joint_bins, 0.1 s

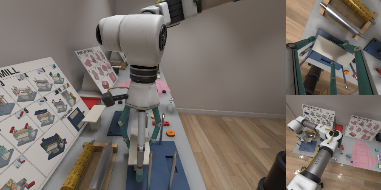R joints 68 42 -88 87 -107 76 -23, 520 -160 71, 1 0 -100, -33 -94 -1, 61, tips 0 -76 199, 16 7 200, -16 7 200. Torso joints 461. Base. Camera 633 127 364, -34 -86 -38, -93 35 5

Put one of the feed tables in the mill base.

127 130 129 130 128 125 127 68 128 128 128 128 128 128 128 128 128 128 128 128 128
